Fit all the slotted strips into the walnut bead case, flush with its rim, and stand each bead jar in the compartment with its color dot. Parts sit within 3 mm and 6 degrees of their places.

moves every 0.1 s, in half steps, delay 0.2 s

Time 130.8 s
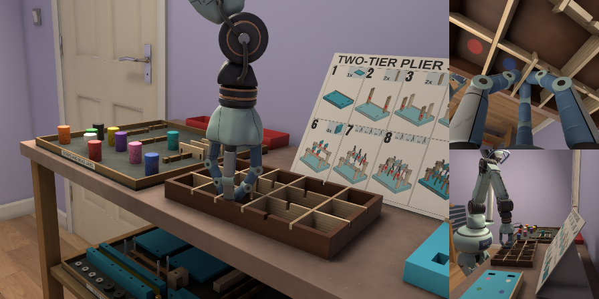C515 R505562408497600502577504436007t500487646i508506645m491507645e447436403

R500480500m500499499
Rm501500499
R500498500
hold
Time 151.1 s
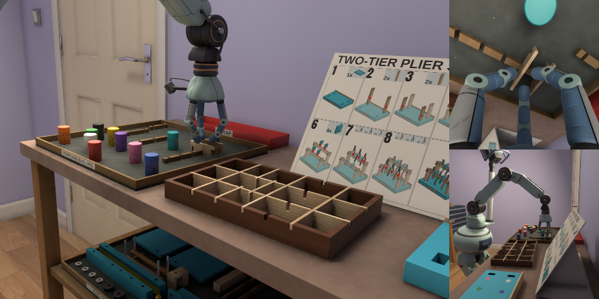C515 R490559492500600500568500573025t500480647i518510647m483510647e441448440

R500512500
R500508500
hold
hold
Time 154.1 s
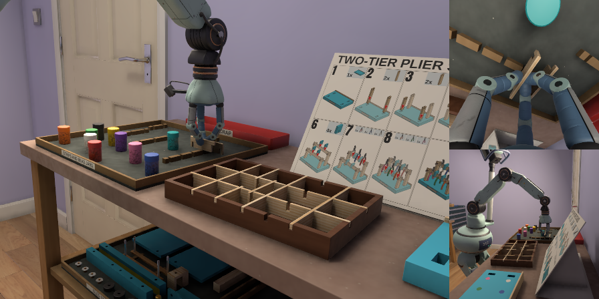C515 R490559492500600500568500573000t500490647i505505645m495505644e440447439

R520446472500488500500
R533460459498480501500
R541478448498474501500
R541490448498470501500
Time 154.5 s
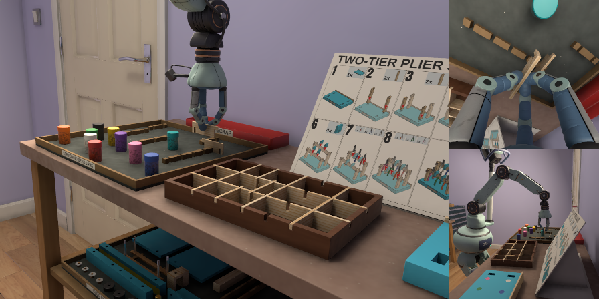C515 R493548488500600500563500578000t500490647i505505645m495505644e439442434

R538498451500468500500
R536502452500466500500
R533502454497466499500
R533500454497468499500
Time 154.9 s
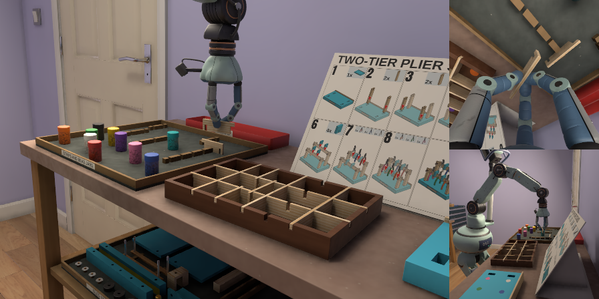C515 R501546477500600500543500590000t500490647i505505645m495505644e442441429

R533498454500468500500
R535500453500466500500
R535502455499466498500
R535502455497468499500
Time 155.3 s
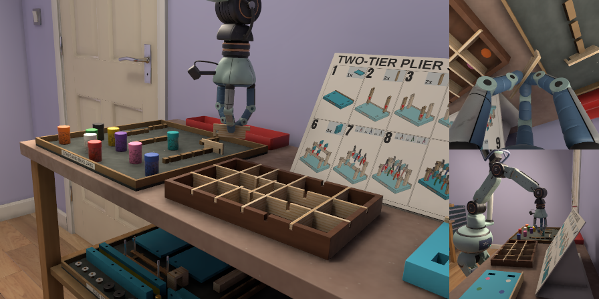C515 R508546466500600500519500598000t500490647i505505645m495505644e445441425

R535502453497468499500
R535504453500466500500
R535502455500466500500
R537500454499468498500
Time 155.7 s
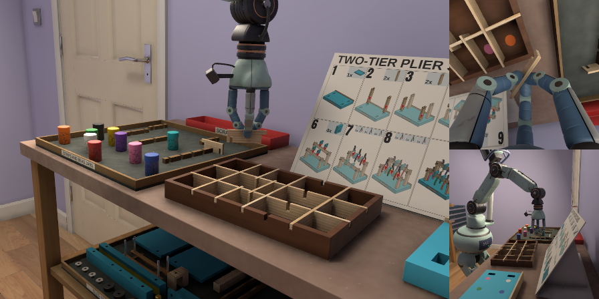C515 R516546456500600499493501600000t500490647i505505645m495505644e448443422

R535500455499468498500
R534500456500468500500
R534500456500468500500
R534500456497466499500
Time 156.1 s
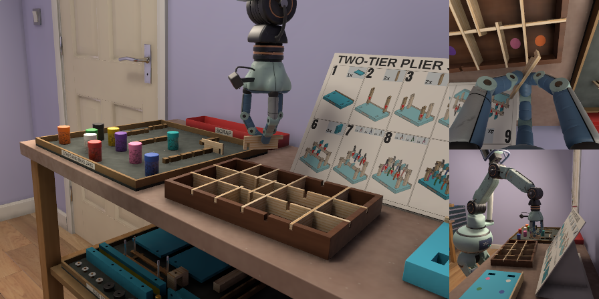C515 R524547446501600499468501595000t500490647i505505645m495505644e452445418

R534500456497466499500
R535500453499468498500
R535500453500468500500
R535500453500466500500
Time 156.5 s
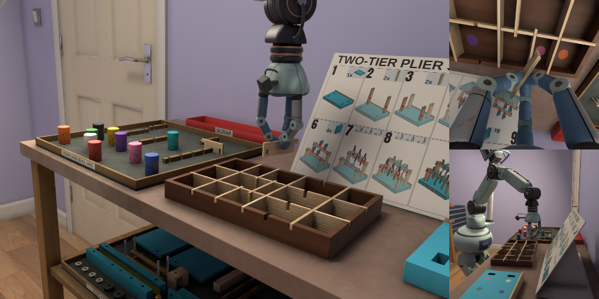C515 R531547436501600498445502584000t500490647i505505645m495505644e456447414

R535502458499468498500
R533508459499474498500
R528516463500480500500
R520522474
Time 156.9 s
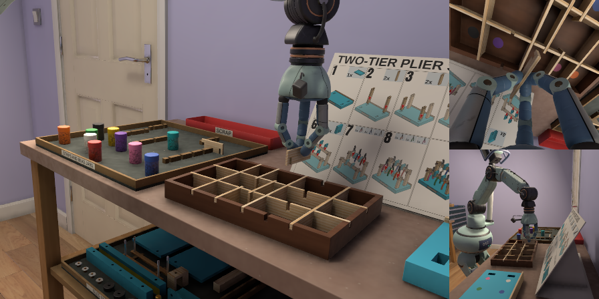C515 R539547426502600499427502568000t500490647i505505645m495505644e460451410

R515526481499496498500
R506524490
R501516497
R500512500
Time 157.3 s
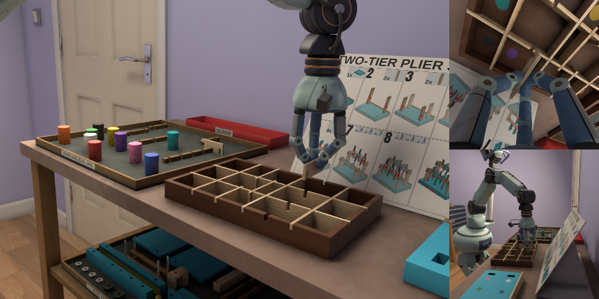C515 R543552421502600499422502562000t500490647i505505645m495505644e463455408

R500510500
R500506500
hold
R500502500
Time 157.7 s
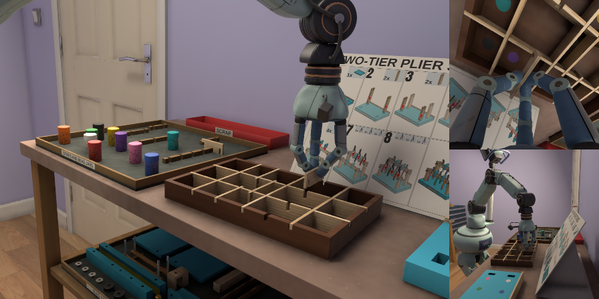C515 R543554420502600499422503562000t500490647i505505645m495505644e464455408

hold
hold
hold
hold
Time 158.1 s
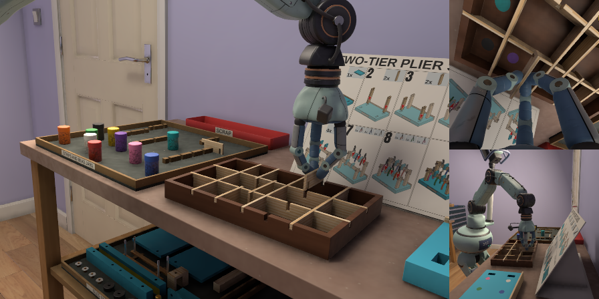C515 R543555420502600499422503563000t500490647i505505645m495505644e464455408

R498500501500502500500
R498502501500504500500
R498504501
hold
R500502500
R500504500
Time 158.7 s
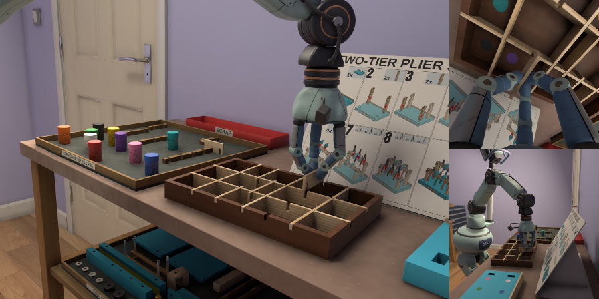C515 R543555420502600498423503564000t500490647i505505645m495505644e464455409

R500506500
R500506500
R500506500
hold
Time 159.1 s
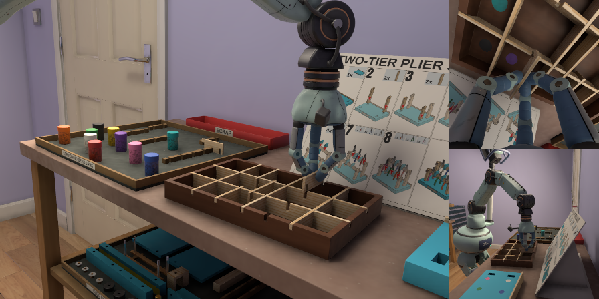C515 R543556420502600498423503564000t500490647i505505645m495505644e464456409

R500502500
hold
hold
hold
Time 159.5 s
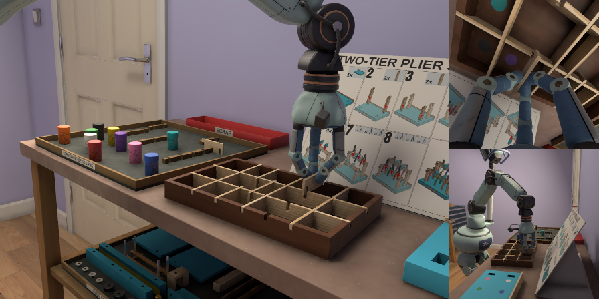C515 R543557420502600498423503564000t500490647i505505645m495505644e464456409

R501502502
R503502501
R502502499
R502504499
R500506500
R500506500
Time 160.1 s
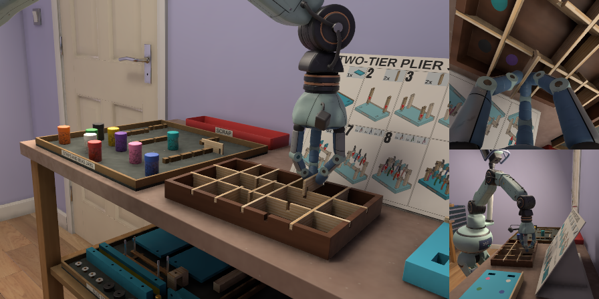C515 R543558420502600498423503564000t500490647i505505645m495505644e465457409

R500504500
hold
R500502500
hold
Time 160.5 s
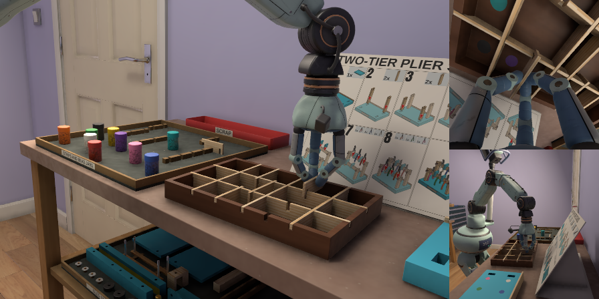C515 R543559420502600498423503564000t500490647i505505645m495505644e465457409

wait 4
R502502499
R502504499
R500506500
R498506501
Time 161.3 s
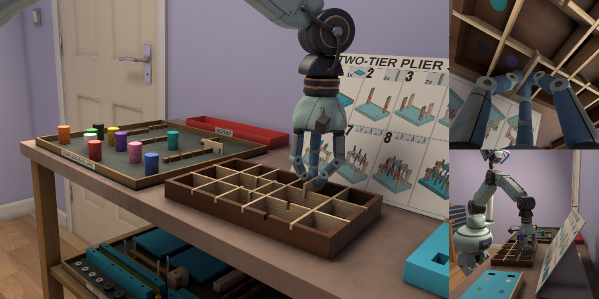C515 R543559420502600498423503564000t500490647i505505645m495505644e465457409

R498506501
R500506500
R500506500
R500506500
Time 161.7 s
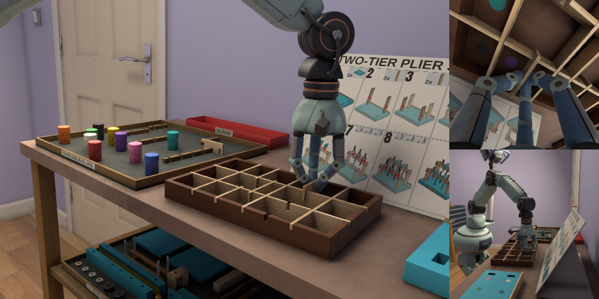C515 R543560420502600498423503564000t500490647i505505645m495505644e466458409

R500504500
R502502499
hold
hold
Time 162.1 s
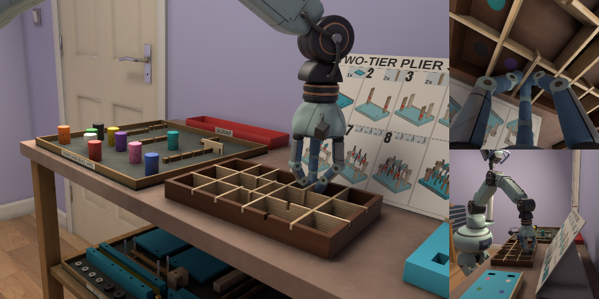C515 R543561420502600498423503564000t500490647i505505645m495505644e466458409

hold
R500502500
hold
R500504500
R500504500
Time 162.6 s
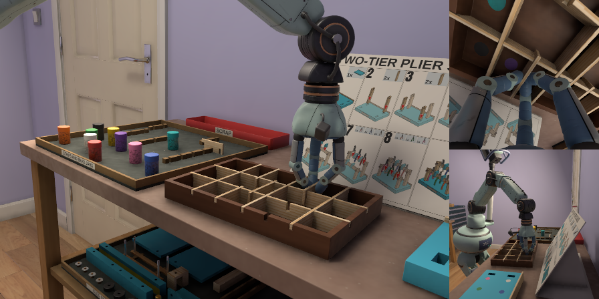C515 R543562420502600498423503564000t500490647i505505645m495505644e466459409

R500504500
R500504500
hold
R498502501
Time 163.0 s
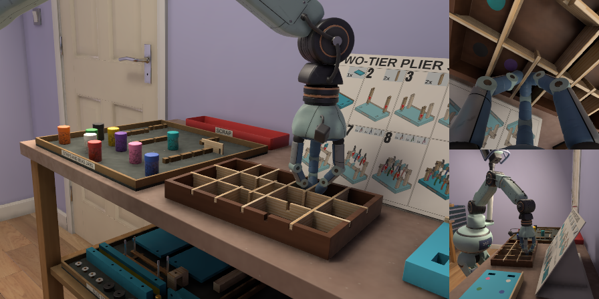C515 R543563420502600498423503564000t500490647i505505645m495505644e466459409

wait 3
Rt500513493i487491491m512492491
Rt500501500i499500500m501500500
Rt500498500i502501500m498501500
R500504500t500496500i503502500m497502500
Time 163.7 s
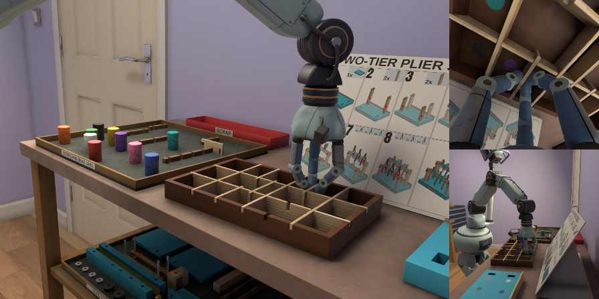C515 R543563420502600498423503564002t500490647i506506646m494506645e466459409

Ri503501499
hold
Rt500498499i503501500m498500500
Ri503500501m497500501
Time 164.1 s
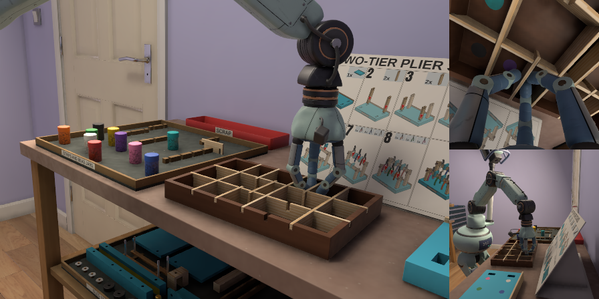C515 R543563420502600498423503564009t500486647i509507645m492508645e466459409

Ri503500501m496500501
R499498498
Ri502500501m496500501
R500496500i503500501m497500501
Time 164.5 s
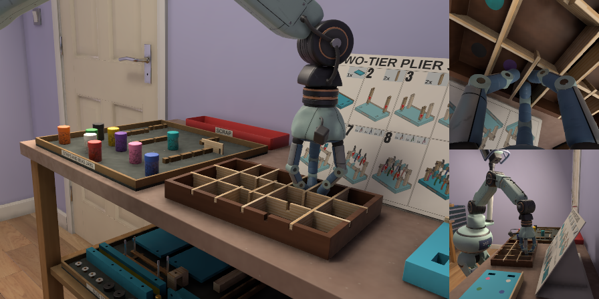C515 R543563420502600499423503564012t500484646i511508646m489508645e466459409

R500492500m498500501
R502488499
R502484499
R500478500i500501500
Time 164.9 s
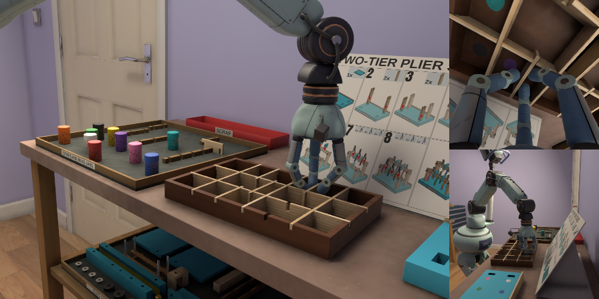C515 R543561420502600499423503564015t500484646i514507646m486508646e466458409

R500480500
R500490500
R500498500
hold
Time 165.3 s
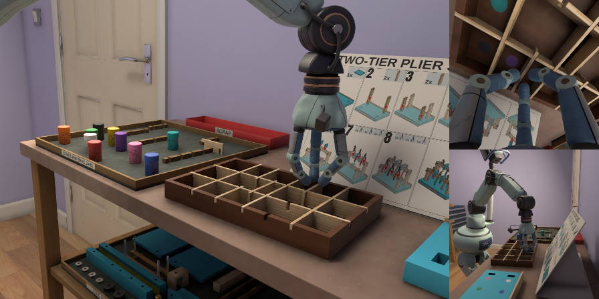C515 R543558420502600498423503564015t500484646i514508646m486508646e465457409

Ri500499500
R497492504t500495500i504502500m496503500
R493476513501500502500
R487462522502504504500
R480456535502510504500
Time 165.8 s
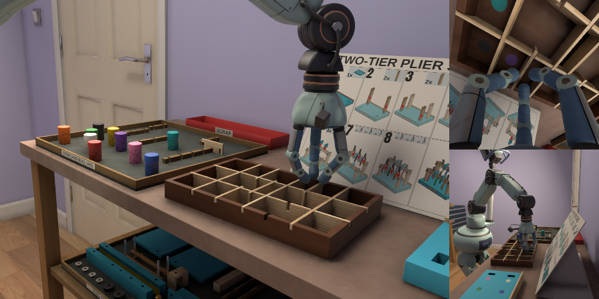C515 R542555421502600499423502564022t500480646i516509646m484510646e464455409

R473464545501516502500m499500500
R469482549501526502500
R467498550501532502500
R470500551500534500500
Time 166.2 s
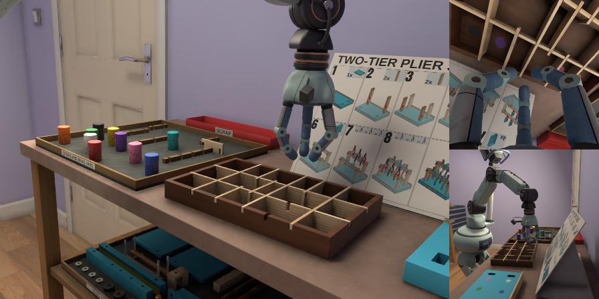C515 R537548431500600500432500573025t500479646i517510646m482510646e459451412

R468500552500534500500
R466498553500534500500
R467500550501534502500
R468502552501534502500
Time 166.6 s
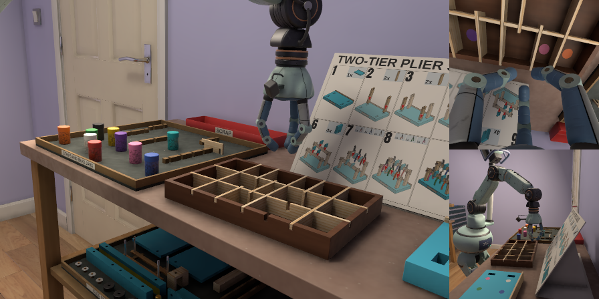C515 R530548442500600499453501588025t500479646i517510646m482510646e455448417

R469502554500532500500
R469498554500532500500
R468498552500534500500
R465498551502534499500
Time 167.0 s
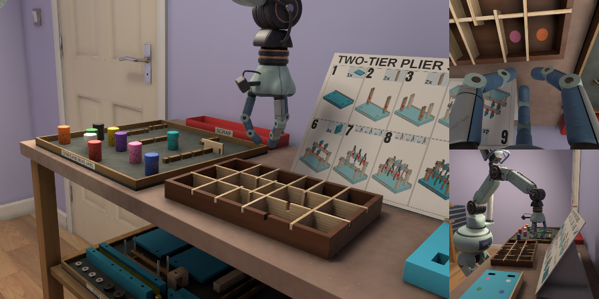C515 R523548454500600499477501597025t500479646i517510646m482510646e452447422

R466498553503534501500
R469498554501534502500
R469500554500534500500
R468502552500532500500
